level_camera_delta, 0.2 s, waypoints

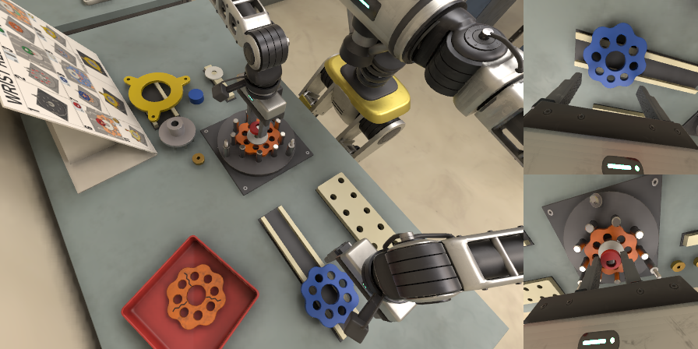R 30 488 378, 0 100 0, -56 0 83, 35. L 209 504 34, 0 100 0, -57 0 82, 98. Base. Camera 566, 7 89 45, 100 -8 0

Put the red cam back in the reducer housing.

R500506500500500500490 B500500500
